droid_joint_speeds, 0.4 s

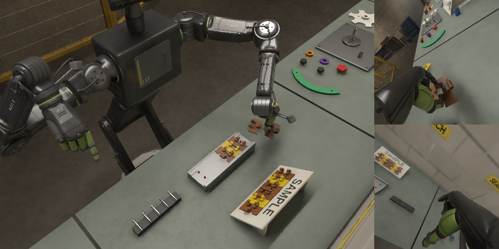R joints 35 83 26 121 96 -114 30, 296 -404 401, 0 0 -100, 100 0 0, 72, tips 15 -12 123, 15 106 124, 6 44 75, -10 40 66, -21 39 60. L joints 95 31 -114 90 83 -104 162, 479 252 89, 0 0 -100, 24 -97 0, 21, tips 15 -21 124, 15 -71 125, 7 -43 64, -10 -41 57, -22 -41 52. Torso joints 462. Base. Camera 872 -555 1066, -49 45 -75, 70 72 -3

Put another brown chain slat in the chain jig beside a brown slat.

[-0.01, -0.05, 0.02, 0.02, -0.03, -0.04, 0.00, 0.25, 0.000, 0.000, 0.000, 0.000, 0.000, 0.000, 0.000, 0.000, 0.000, 0.000, 0.000, 0.000, 0.000, 0.000, 0.000, 0.07, -0.16, -0.08, 0.49, -0.35, 0.18, -0.33, 0.93, 0.000, 0.000, 0.000, 0.000, 0.000, 0.000, 0.000, -0.003, -0.001, -0.002, -0.004, -0.004, -0.001, -0.002, -0.002, 0.009, 0.000, 0.000, 0.000]
